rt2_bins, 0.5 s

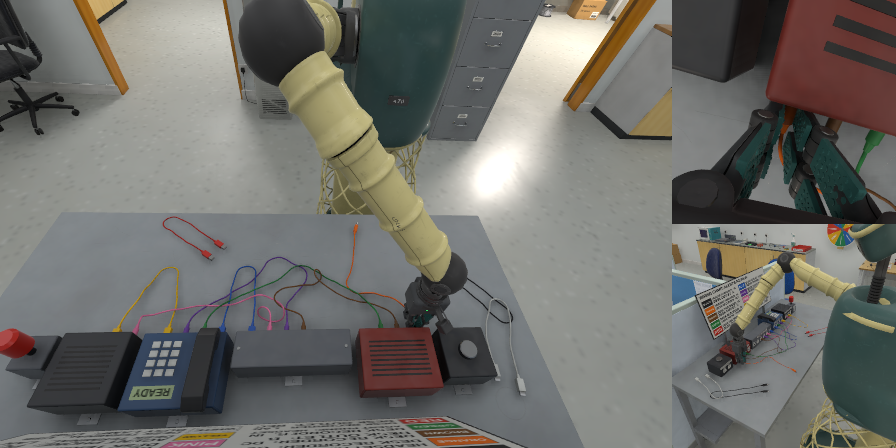R 726 17 863, -1 0 -100, 1 -100 0, 11. Base. Camera 1024 -234 1593, -64 7 -77, 3 100 6

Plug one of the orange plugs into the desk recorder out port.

0 134 128 128 128 128 128 254 128 128 128
